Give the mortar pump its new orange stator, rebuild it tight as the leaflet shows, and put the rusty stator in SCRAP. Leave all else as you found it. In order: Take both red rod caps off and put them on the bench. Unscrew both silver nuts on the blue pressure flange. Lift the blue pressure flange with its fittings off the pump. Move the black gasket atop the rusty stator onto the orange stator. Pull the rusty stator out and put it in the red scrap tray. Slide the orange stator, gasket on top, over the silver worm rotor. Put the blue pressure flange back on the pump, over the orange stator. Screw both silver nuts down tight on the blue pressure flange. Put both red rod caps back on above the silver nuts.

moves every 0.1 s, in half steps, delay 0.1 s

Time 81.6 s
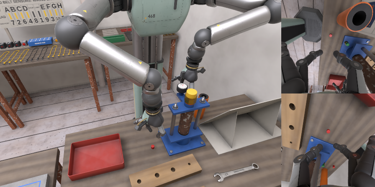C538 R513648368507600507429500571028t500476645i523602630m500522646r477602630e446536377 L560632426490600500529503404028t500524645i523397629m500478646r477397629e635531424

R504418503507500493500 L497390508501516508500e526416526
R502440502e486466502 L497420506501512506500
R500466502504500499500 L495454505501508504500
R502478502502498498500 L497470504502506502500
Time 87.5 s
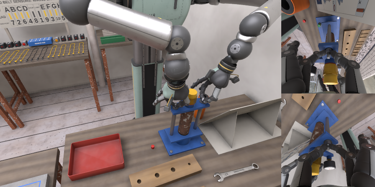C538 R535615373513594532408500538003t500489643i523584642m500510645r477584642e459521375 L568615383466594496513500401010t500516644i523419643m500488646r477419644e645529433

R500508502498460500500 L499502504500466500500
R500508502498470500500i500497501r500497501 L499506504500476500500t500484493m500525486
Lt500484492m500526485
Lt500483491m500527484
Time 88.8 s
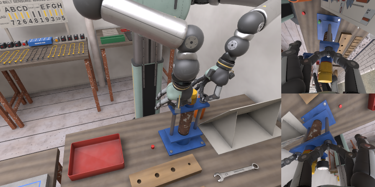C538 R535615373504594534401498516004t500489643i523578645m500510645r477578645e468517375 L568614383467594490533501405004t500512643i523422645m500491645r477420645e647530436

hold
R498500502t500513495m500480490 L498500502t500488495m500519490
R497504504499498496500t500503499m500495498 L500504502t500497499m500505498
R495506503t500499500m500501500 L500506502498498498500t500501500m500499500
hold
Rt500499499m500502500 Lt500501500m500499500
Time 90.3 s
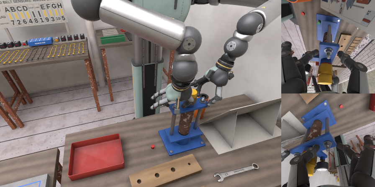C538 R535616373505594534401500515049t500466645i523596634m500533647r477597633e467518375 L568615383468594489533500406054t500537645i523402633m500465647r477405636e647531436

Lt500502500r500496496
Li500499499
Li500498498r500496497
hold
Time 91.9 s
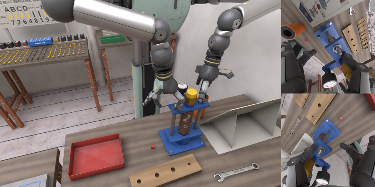C538 R528617373518598495413518545064t500458645i523602629m500540647r477602630e446519378 L567616390487598484460480410065t500542645i523401632m500460647r477397629e640524428

R478504513 L511502524
R494502511 L511502510
R509502509 L509502495
R524500514 L513502480
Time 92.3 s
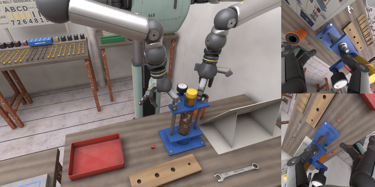C538 R524618375518598490415521548064t500458645i523602629m500540647r477602630e443520378 L568617393490598482452479415065t500542645i523401632m500460647r477397629e641524429

R529500525 L524502473
R524500540t500498501 L539500482
R508500554t500499501 L550500505
R478500555 L545496539t500496500
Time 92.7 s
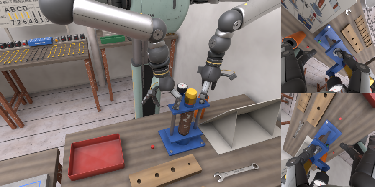C538 R527618377519597489416522550070t500453645i523602629m500540647r477602630e447520377 L571617388490598482451479415068t500545645i523401632m500460647r477397629e643524431

R452500535t500510500 L520494556
R445502490t500512500 L475494547500500500500t500496500
R463502452t500510500e472496510 L446498522t500499500
R503504450t500503500 L450502482
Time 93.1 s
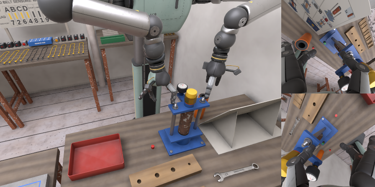C538 R522618383518598489415521548066t500456645i523602629m500540647r477602630e440520379 L576617398489598482452479415064t500542645i523401632m500460647r477397629e647524436

R539502471t500499500 L476504458e470494469
R550500501 L504502458e486494486
R539496524 L525498471t500501500
R522496542 L538498488
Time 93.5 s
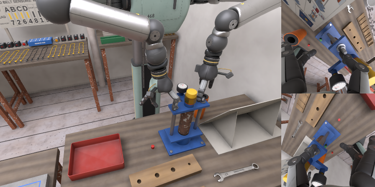C538 R526618375518598489415521549063t500459645i523602629m500540647r477602630e446519377 L569617390489598483451480415066t500543645i523401632m500460647r477397629e642524429

R502498555 L543498510
R470498550 L539496538t500496500
R449498529t500509500 L520496556t500495500
R446498484t500510500 L477496549t500495500
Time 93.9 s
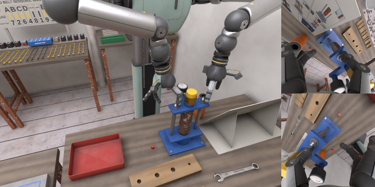C538 R527618383518598490415521548072t500451645i523602629m500540647r477602630e446520377 L577617391489598482452479415068t500545645i523401632m500460647r477397629e646524435

R467498453t500506500 L450498525t500498500
R505502454t500501500 L454502485
R538502473t500499500 L476502458t500501500
R549500499 L502502458
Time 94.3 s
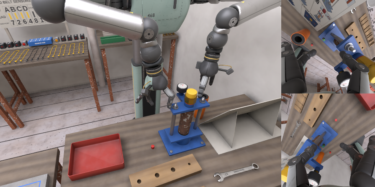C538 R520618377518598490415521548063t500460645i523602629m500540647r477602630e440520379 L570617396490598482452479415064t500542645i523401632m500460647r477397629e643524431

R539498524 L523500471t500501500
R520498541t500498500e523494495 L540498488
R500498553 L545496511e526494528
R470496550t500506500 L539496538t500496500e528492532
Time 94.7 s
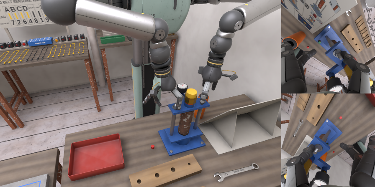C538 R528618377519598490416521549070t500452645i523602629m500540647r477602630e448520377 L572617388489598482451479415068t500546645i523401632m500460647r477397629e643525431

R449496531t500509500 L518496553t500494500
R445500486t500511500 L477496549
R467500453t500506500 L448496523t500498500
R505504454t500501500 L454502485t500500499
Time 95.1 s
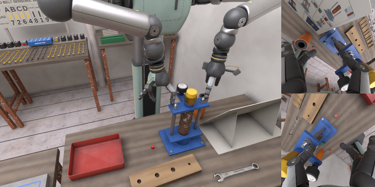C538 R522618382518598489415521548065t500457645i523602629m500540647r477602630e441519379 L576617398489598482452479415064t500542645i523401632m500460647r477397629e647524436

R536502473 L476504460t500501500
R548500501 L504502458
R539498524t500499500 L525498471
R522496542 L540498488
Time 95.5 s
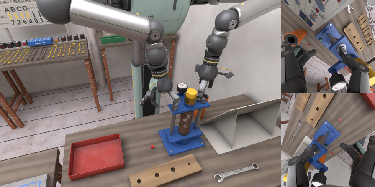C538 R525619375518598490415521549063t500459645i523602629m500540647r477602630e445520378 L568617391489598483451480415064t500542645i523401632m500460647r477397629e641524429

R500498553t500501500 L543498510
R468498550t500506500 L541496538t500495500
R447498529t500509500 L520496554t500494500
R445498486t500510500 L477496549t500494500
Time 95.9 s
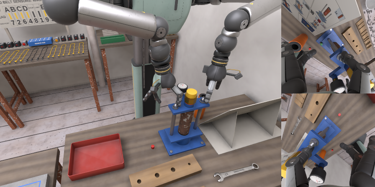C538 R526618384518598490415521548070t500453645i523602629m500540647r477602630e443520378 L578617393489598482452479415067t500544645i523401632m500460647r477397629e648524436

R460498456e462494512 L451498531t500498500e478496472
R477500464t500501500 L464500511t500501500
Rt500499500 Lt500501500
Rt500498500 L503500505
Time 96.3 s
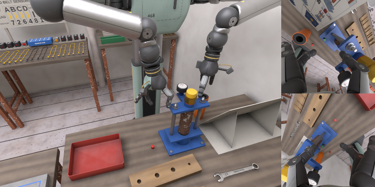C538 R518618377519598490415521548063t500460645i523602629m500540647r477602630e437520380 L570617398490598482452480415064t500541645i523401632m500460647r477397629e644524432

R505496507
hold
hold
R513500494 L490500484
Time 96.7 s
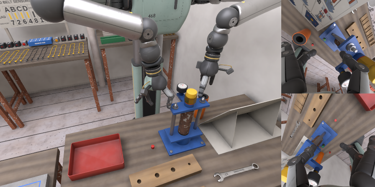C538 R519618378518598490415521548064t500458645i523602629m500540647r477602630e438519380 L571617399489598482452479415064t500542645i523401632m500460647r477397629e645524433

R537502485 L484500461
R546502493 L493500454
R543500510 L510500459
R530498531 L530500476
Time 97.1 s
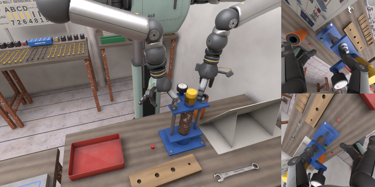C538 R524618375518598490415521549063t500459645i523602629m500540647r477602630e444520378 L568617393489598483451480415063t500540645i523401632m500460647r477397629e642524430

R517496549t500498500 L547500497t500501500
R490496555 L547498525t500499500
R458496548t500508500 L535496552t500496500
R444498510t500510500 L496494556
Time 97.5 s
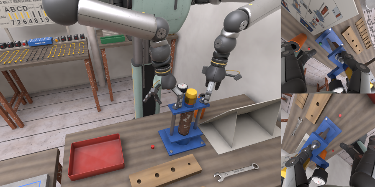C538 R527618383518598490415521548072t500450645i523602629m500540647r477602630e445520378 L577617391489598482452479415067t500545645i523401632m500460647r477397629e648524436

R451498464t500510500 L456496540
R484502447t500503500 L447500502t500499500e467496463
R524502459 L463504466e465494462
R548500489t500499500 L490502456
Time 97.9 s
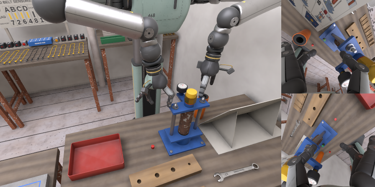C538 R520618377518598490415521549063t500459645i523602629m500540647r477602630e441520379 L569617396490598482452479415065t500542645i523401632m500460647r477397629e642524430

R547498513 L515500466
R528498532t500499500 L533498483
R513498550t500498500 L543498496
R484498554 L543498525
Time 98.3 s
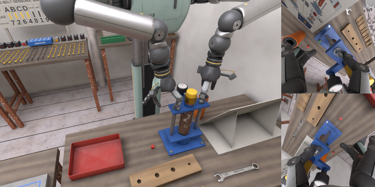C538 R528618377519598489416521549070t500453645i523602629m500540647r477602630e448521377 L572617388489598482451479415068t500546645i523401632m500460647r477397629e644524431

R457498544t500507500e466494509 L533496549t500495499
R444498508t500510500 L498496554t500494499
R451498464t500509500 L458496540t500497500
R485500449t500503500 L449498504t500499500
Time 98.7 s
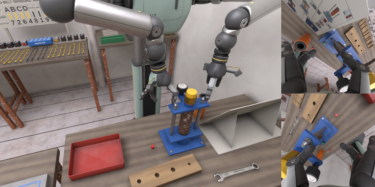C538 R522618383518598489415521548065t500457645i523602629m500540647r477602630e439520380 L576617397489598482452479415064t500542645i523401632m500460647r477397629e646524434

R526502461 L464502468t500501500
R546502489t500499500 L490502456t500501500
R545498513 L514502464e491494493
R529496533t500498500 L532498478
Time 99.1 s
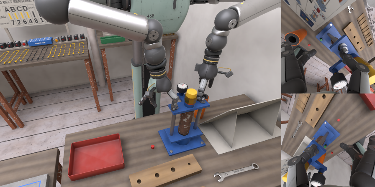C538 R524619375518598490415521548063t500459645i523602629m500540647r477602630e444520378 L568617392490598483451480415064t500541645i523401632m500460647r477397629e641524429

R515498551 L543498498
R486498555 L543496527
R457496544t500507500 L535496550t500495500
R444496508t500509500e452494513 L498496554t500494500
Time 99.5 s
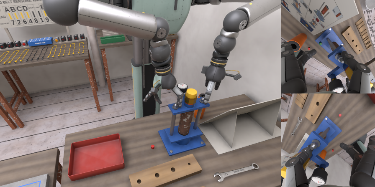C538 R527618383518598490415521548072t500451645i523602629m500540647r477602630e445521378 L577617391489598482452479415068t500545645i523401632m500460647r477397629e647523436

R451498464t500509500 L458496540
R483500449t500503500 L447500504t500499500
R524502461 L464502468
R546500487t500499500 L492500456t500501500
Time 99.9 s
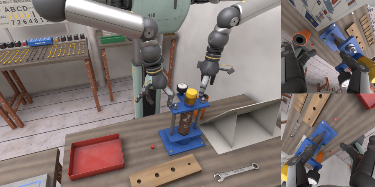C538 R520618378518598490415521548063t500459645i523602629m500540647r477602630e439520380 L571617398490598482452479415064t500541645i523401632m500460647r477397629e644523432

R547498513 L514500464
R529496533 L532498478
R513498550t500498500 L545498497
R484498552 L543496525
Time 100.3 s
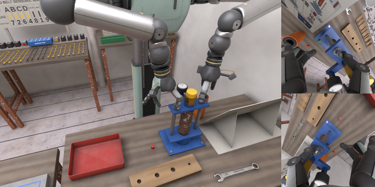C538 R528618377519598490416521549070t500453645i523602629m500540647r477602630e448520377 L572617388489598482451480415068t500546645i523401632m500460647r477397629e644524432

R457498544t500508500 L533496549t500495500
R444498508t500510500 L498496554
R453498465 L458496540
R485500449t500502500e489494504 L447500504t500499500
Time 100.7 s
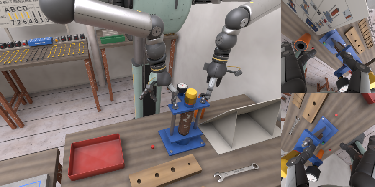C538 R523618384518598489415521548066t500457645i523602629m500540647r477602630e442520379 L577617396489598482452479415065t500543645i523401632m500460647r477397629e648524436

R524502461 L462502468
R546500487t500499500 L492502456
R547498513 L514500464e491494493
R529496533t500499500 L532498478t500501500
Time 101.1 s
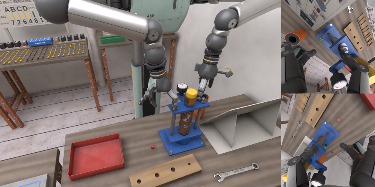C538 R524618375518598490415521548064t500459645i523602629m500540647r477602630e444520378 L568617392490598483451480415064t500541645i523401632m500460647r477397629e641524429

R509498548 L545498497
R480498550 L541498526
R454498540t500507500 L529496549t500496500
R445498504t500508500 L496496552t500496500
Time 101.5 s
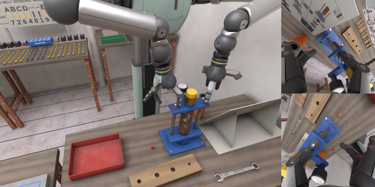C538 R528618382518598490415521548070t500452645i523602629m500540647r477602630e447520377 L576617390489598482452479415067t500545645i523401632m500460647r477397629e646523434

R455498463t500504500 L458496538t500498500
R487500450t500501500 L449500504
R526500463t500499500 L464502468
R546500489 L490500456t500501500
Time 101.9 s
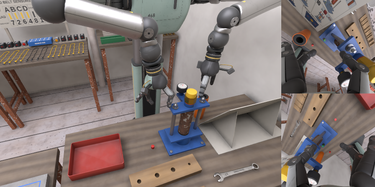C538 R520618378518598490415521548064t500459645i523602629m500540647r477602630e439521380 L571617398490598482452479415064t500542645i523401632m500460647r477397629e644524432

R547500513e548494487 L512500463
R528498532e531496493 L532498478
R509498548e517500496 L543498498t500498500
R481498548t500505500 L541498526t500496500
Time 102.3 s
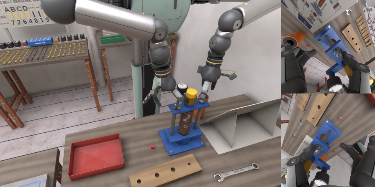C538 R529618378518598490415521549070t500453645i523602629m500540647r477602630e448520377 L572617388489598482452479415068t500546645i523401632m500460647r477397629e644524432

R454498540t500507500 L529496549t500495500
R445498504t500508500 L496496552
R455498463 L458496538
R472500457t500501500 L457500520t500499500e476494472
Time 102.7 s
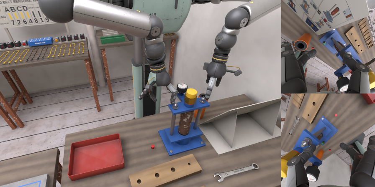C538 R522618384518598489415521548065t500457645i523602629m500540647r477602630e442520379 L577617396489598482452479415064t500542645i523401632m500460647r477397629e648524436

Rt500499500 L481502505t500501500
R500498498 Lt500501500
hold
hold
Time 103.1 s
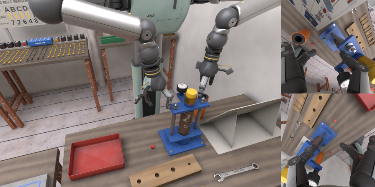C538 R518618377518598490415521548064t500459645i523602629m500540647r477602630e437520380 L571617398490598482452480415064t500542645i523401632m500460647r477397629e644523433

hold
R521500493 L487498478
R543500484 L480498457
R545500495 L495500455
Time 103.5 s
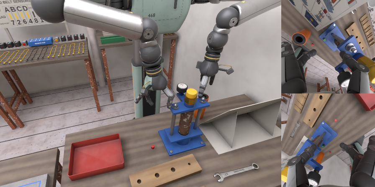C538 R522618377518598490415521548064t500458645i523602629m500540647r477602630e442520379 L570617396490598482452479415064t500542645i523401632m500460647r477397629e642523430

R538500516 L515502464
R523500538 L535500481
R506498552 L544498506
R476498551 L539496534t500497500
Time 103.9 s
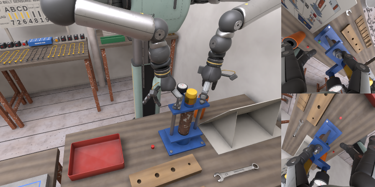C538 R528618377519598490416521549070t500453645i523602629m500540647r477602630e447520377 L571617388490598483451480415067t500545645i523401632m500460647r477397629e642523430

R450498535t500508500 L522496554t500496500
R445498492t500508499e451496515 L483496548
R462500456t500504500e462494512 L451498529t500499500
R499500449t500501500 L453500493
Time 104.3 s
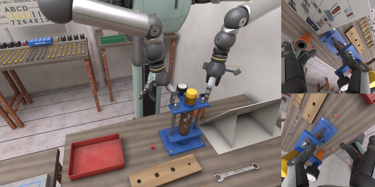C538 R522618383518598489415521548065t500458645i523602629m500540647r477602630e441520379 L576617397489598482452479415065t500542645i523401632m500460647r477397629e647524436

R535500469t500499500 L471500463
R547500497 L498502457e484494483
R541498520 L519500468
R523498538 L537498485
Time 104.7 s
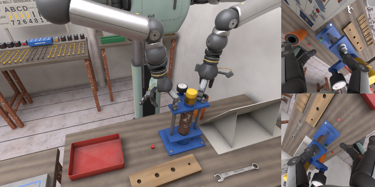C538 R526618375518598490415521549065t500458645i523602629m500540647r477602630e446520377 L569617390489598483451479415066t500544645i523401632m500460647r477397629e641523429

R507498550 L540498502
R500498540 L532498505t500495500
R503498523t500507500 L514496498
R511498494t500504500 L488496486t500498500
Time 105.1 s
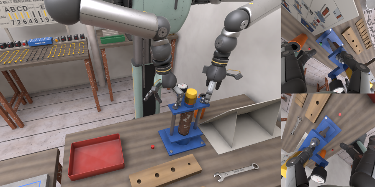C538 R529618383518598490415521548067t500456645i523602629m500540647r477602630e449520377 L576617389489598482452479415065t500543645i523401632m500460647r477397629e645523433

R516500472t500501500 L471500479
R511500477 L478502485
R503498492
L499496504
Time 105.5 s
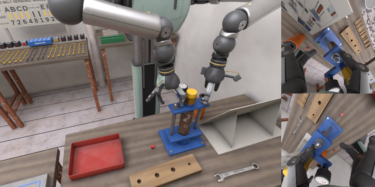C538 R532618379518598490415521548064t500458645i523602629m500540647r477602630e451521376 L572617385490598483452480415064t500542645i523401632m500460647r477397629e642523430

hold
hold
hold
hold
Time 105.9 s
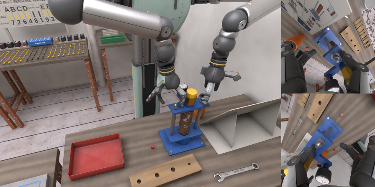C538 R532618379518598490415521548064t500458645i523602629m500540647r477602630e451520376 L572617386489598482452479415064t500542645i523401632m500460647r477397629e642523430

R500500500 L500500500
hold
hold
R498476502 L499488504
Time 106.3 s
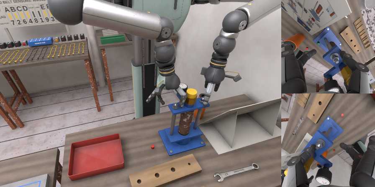C538 R532618379518598490415521548064t500458645i523602629m500540647r477602630e451520376 L573617385489598482452479415064t500542645i523401632m500460647r477397629e642523430

R498448500500496500500 L500476502
R504420488500480502500e497442510 L500464502
R508402475497460506500e502430512 L503456505500498498500
R512398463497446508500 L519452509502492498500
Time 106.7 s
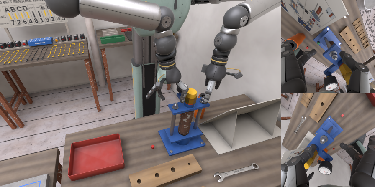C538 R532605377518598491410520539065t500458645i523602629m500540647r477602630e450510378 L573611385490598482452479415064t500542645i523401632m500460647r477397629e642519431

R512406457499436510500 L536456517506484499500e515468522
R515408454497432510500 L551468524510478498500e520460529
R519414454497432510500e545422521 L563482528513474496500e519462533
R534430463497432510500e567428522 L564490530513472496500e519464533
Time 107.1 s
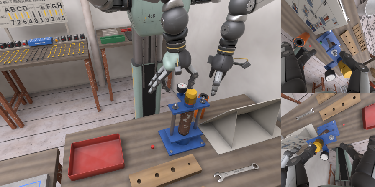C538 R535585367514599497401514493065t500458645i523602629m500540647r477602629e455495382 L582604389493599486463485408064t500542645i523401632m500460647r477397629e647512437

R548450475497432510500e584450517 L566490530510472498500e519472535
R552492506497432510500 L566490530510474498500e517478535
R547528535497432510500 L562492530513474496500e514476530
R534550556497434510500 L553492524511478496500e511482524
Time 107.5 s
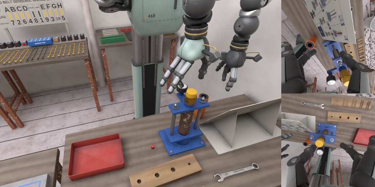C538 R545579364507600501417506445065t500458645i523602629m500540647r477602629e472488385 L596602396497600494483493402064t500542645i523401632m500460647r477397629e651506446

R523556562497438510500 L543492521509480497500e511492522
R512548554497450506500 L532494517507486497500
R506534539497466504500 L521496511505490497500
R501516522500482502500 L509496505502494498500
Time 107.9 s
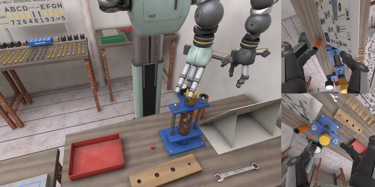C538 R551590376501600500446500416065t500458645i523602629m500540647r477602629e481490385 L606601399500600499495499400064t500542645i523401632m500460647r477397629e653505450

R499504508500494500500
hold
hold
hold
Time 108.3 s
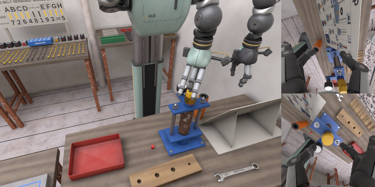C538 R551591377500600500451500413065t500458645i523602629m500540647r477602629e482490385 L607601400500600500497500400064t500542645i523401632m500460647r477397629e654505450

hold
L495498503
R495498503
hold
hold
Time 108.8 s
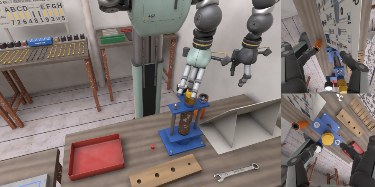C538 R551591378500600500451500413065t500458645i523602629m500540647r477602629e481490385 L606601400500600500497500400064t500542645i523401632m500460647r477397629e653505450

hold
R498498502t500498501i500499501m500502500r500499501
Rt500490503i500493506m500510502r500493506
Rt500481503i500482512m500522502r500483512
Rt500473501i500477515m500525501r500477515
Rt500477499i500478512m500523498r500479512
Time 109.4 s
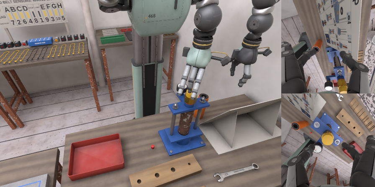C538 R551591378500600500451500413083t500450647i523596635m500550649r477596635e481490385 L606601400500600500497500400064t500542645i523401632m500460647r477397629e653505450

Rt500485498m500515498r500486507
Rt500490497i500493503m500508498
Rr500497501
Rt500496498
